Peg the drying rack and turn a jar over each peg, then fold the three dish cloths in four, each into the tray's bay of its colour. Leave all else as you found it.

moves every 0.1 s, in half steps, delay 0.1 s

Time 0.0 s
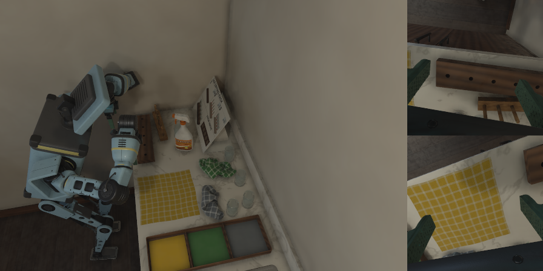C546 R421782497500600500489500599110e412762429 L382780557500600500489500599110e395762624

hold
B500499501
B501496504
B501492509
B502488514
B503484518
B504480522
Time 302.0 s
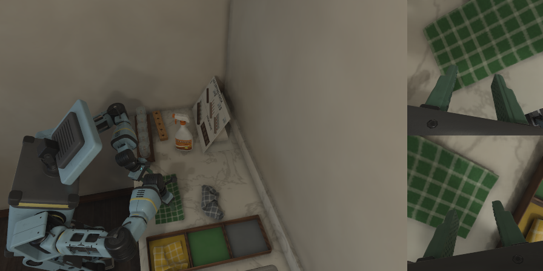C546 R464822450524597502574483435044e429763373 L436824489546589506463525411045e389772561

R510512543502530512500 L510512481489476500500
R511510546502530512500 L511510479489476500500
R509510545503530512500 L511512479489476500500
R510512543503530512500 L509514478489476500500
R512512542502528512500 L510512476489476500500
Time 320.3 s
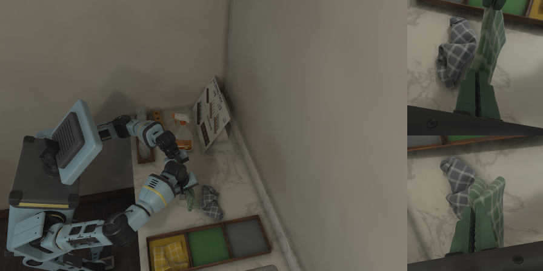C546 R491795448529595510410531469004e428754382 L483795472541584466410531469003e401770535

hold
hold
hold
hold
hold
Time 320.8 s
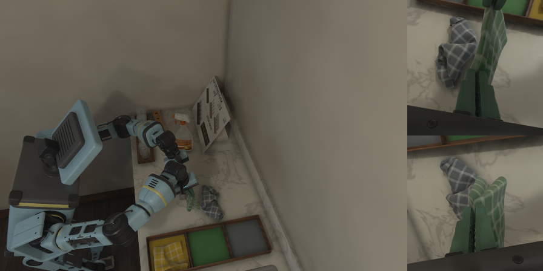C546 R491795448529595510410531469004e428754382 L483795472541584466410531469003e401770535

hold
hold
hold
hold
hold
B501499500
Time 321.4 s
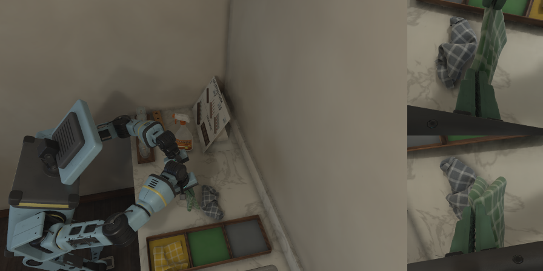C546 R491795448529595510410531469004e428754382 L483795472541584466410531469003e401770535

B503495498
B506490496
B510483494
B513477492
L503502497 B516473491
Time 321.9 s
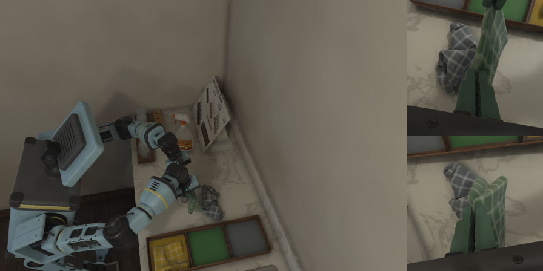C546 R495795441530595509410531470004e432754375 L488795465541584465410531470003e408770528

B518470490
B519467488
B520465487
B520464488
B519465488
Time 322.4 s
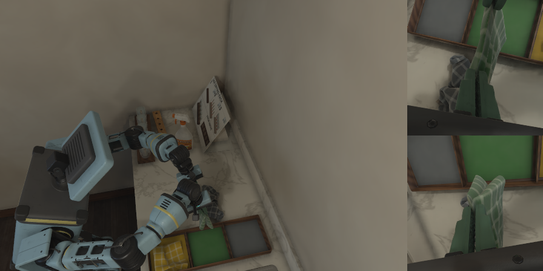C546 R507795421530595508409531474004e440754359 L501795445539584463409531474003e422770513

B518468489
R499498502500502500500 B517471490
B515475491
B512480492
B508485495
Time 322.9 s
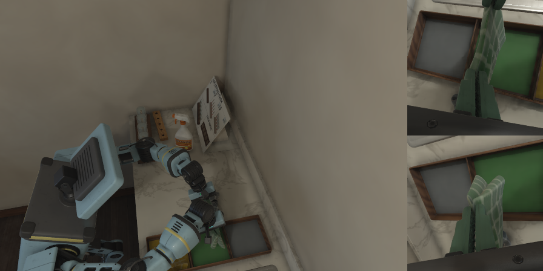C546 R519795399530595507407531478004e450754339 L514795423538585462408531478003e438770494

B505491497
hold
hold
B500500500
hold
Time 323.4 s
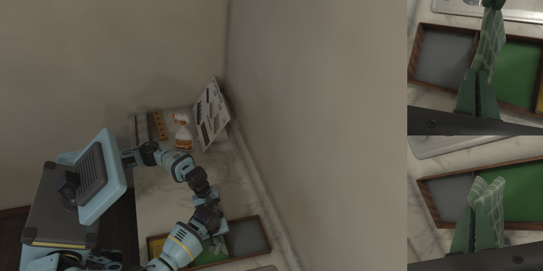C546 R522795393530595507407531479004e452754334 L517795418537584462407531479003e442770489

hold
hold
hold
hold
hold
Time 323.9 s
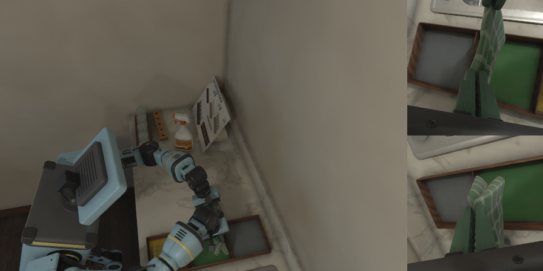C546 R522795393530595507407531479004e452754334 L517795417537584461407531479003e442770489

hold
L500500500
R517502507502500494500 L517500507504500495500
R552504522508500486500 L552500520508500486500
R576508530511498479500 L574500530511500479500
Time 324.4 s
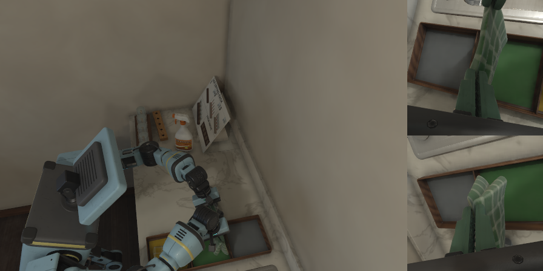C546 R523795393532595508408532479004e452754335 L518795418538584462408532479003e442770488

R578510531508498477500 L574506530509498478500
R565510526505500478500 L565510526507498479500
R552510520504502480500 L552512522504500480500
R539512515503502484500 L537514516503500484500
R526516511503500488500 L526516511502500490500
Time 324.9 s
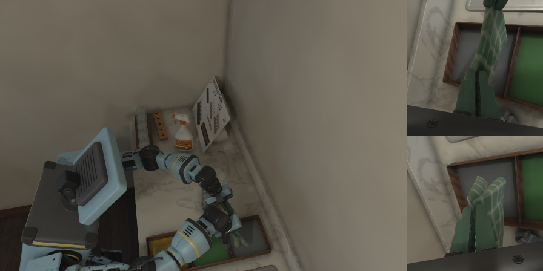C546 R541798401548587514415550481004e455760345 L536797425553579469415550481003e443771482

R515522506 L512522507502500494500
R504530502 L499530502
R494540499 L492536499
R486546496 L486542498
R480544496 L480546496
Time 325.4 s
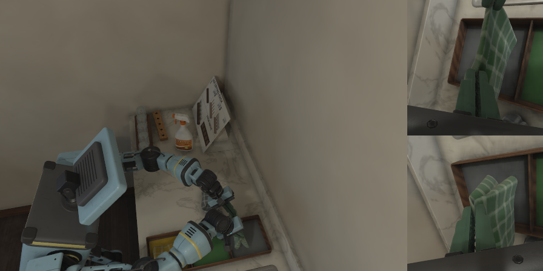C546 R544805402552584515418554481004e456764345 L538804427557576470418554482003e443775484

R476538494 L477542497
R473534493 L472538495499500502500
R467534490499500502500 L468534493
R463534491498500504500 L465534491498500504500
R458534491500500504500e497500472 L460534492
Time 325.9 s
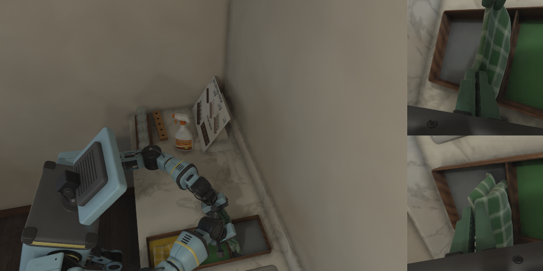C546 R537816401552584515418554481004e456766336 L532815425557576469418554481003e442781492

R456534492500500504500e495498472 L457534493500502504500
R455532489498500506500e494498473 L456534492499502506500
R453534489498500506500 L454536491499500506500
R455528487500502504500 L455528489500500504500
R457530488500500504500 L457530488500500504500
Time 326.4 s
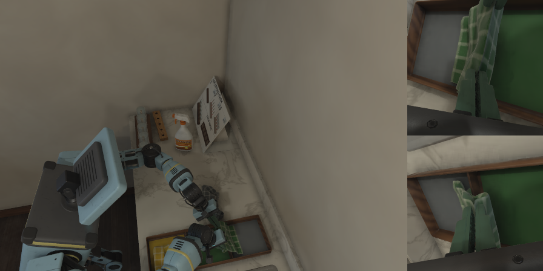C546 R525825398548586514416550481004e454766328 L520824423554578468416550481003e440785498

R461528490498500504500 L460528492498500504500
R465526491498500504500 L462526492498500504500
R464524493500500504500 L461524494500500504500
R465522491500500504500 L462524492500500504500
R465520490498502504500 L463522489
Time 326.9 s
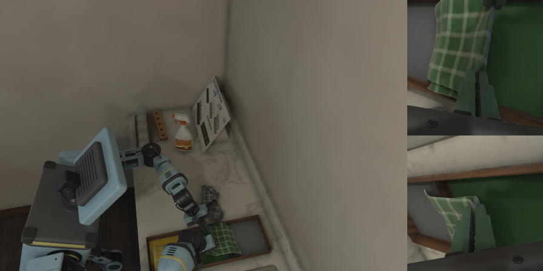C546 R514832396545588514414547480004e453768322 L509831420551580468414547480003e439788502

R473514493 L471514492
R486506496 L485506496
R496502500
hold
hold
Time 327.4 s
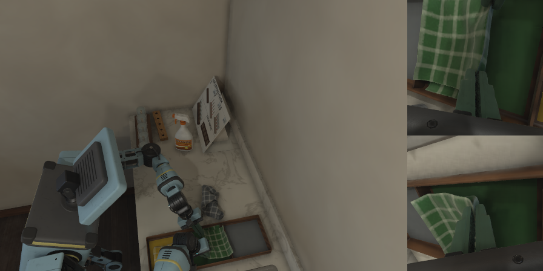C546 R509836394544589513413546481004e452769319 L503835418550580468413546480003e438790504

hold
hold
R491504496e497492497 L490502498499500502500
R479508493 L479506493
R475510492499500502500 L477508492
R478512491 L479510493501502503500
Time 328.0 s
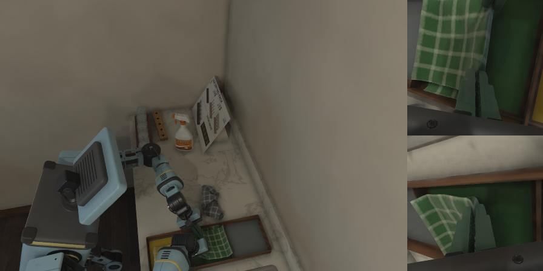C546 R506837393544589513413545481004e451768318 L500836417549581467413545480003e438791504

R482510492501500503500 L483510495
R485510496501500503500 L483510495499500502500
R486508496499500502500 L486510498499500502500
R488508497499500502500 L487510499499500502500
R490510498499500502500 L488510497499500502500
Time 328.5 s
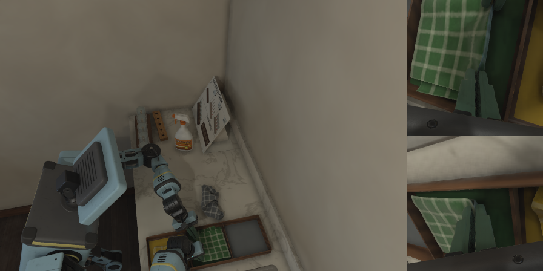C546 R502839392542590513412544480004e451769316 L496838416548581467412544480003e438792505

R493510497499500502500 L492510499501500503500
R496506498 L496506498
L498502499
hold
hold
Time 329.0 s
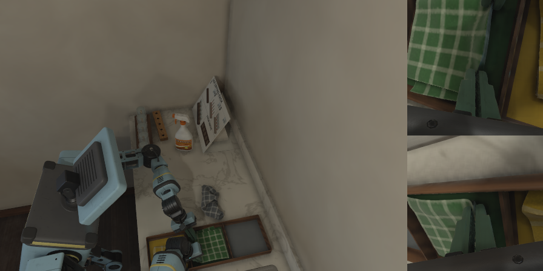C546 R500841391541590513412543480004e450770316 L494840416547582467412542480003e438793504

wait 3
L497500501
hold
hold
L500500500
hold
R501500498500500500514 L502500501500500500514
R504500500500500500512 L504500500500500500513
R502494501 L501494503
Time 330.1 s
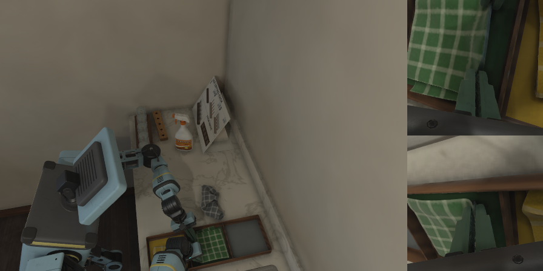C546 R500841391541590513412543480016e451770316 L494840416547582467412543480014e437793505

R492482499 L493484506
R486472496 L487474510e496482514
R484470497 L486472512e496480515
R486468498 L486472512e496480515
R488464497497498501500 L485468511
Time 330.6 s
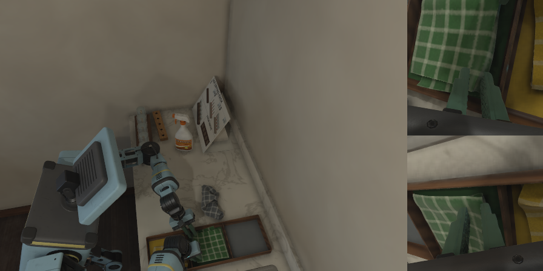C546 R497835391541590513412543480016e449766313 L492834418547582467412543480016e437789508

R492456494497494501500 L489456511502498501500
R496444494494488499500e488468493 L495446513504494500500e501484503
R500442496490480498504e486464498 L494440524507490499505e497460507
R497450501488472497500 L493442543510486498500e493448517
R496458505486468496500 L494452565513482495500e485450526
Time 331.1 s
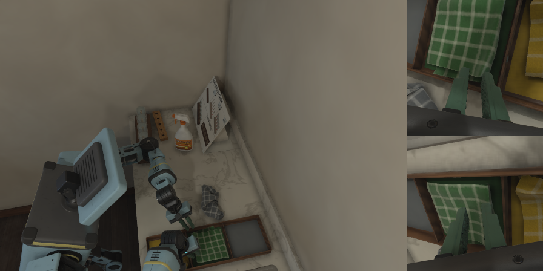C546 R496823389540591512414542470020e447760312 L489823422548583472413543478021e436783510

R498472506486468498500 L491478583517480496500e479470534
R501474507486468498500 L494488595519476495503
R499482506486468498500 L496504601519474495500
R499480506486468496504 L497502599519476495503
R499480506486468496500 L495500598519476495500
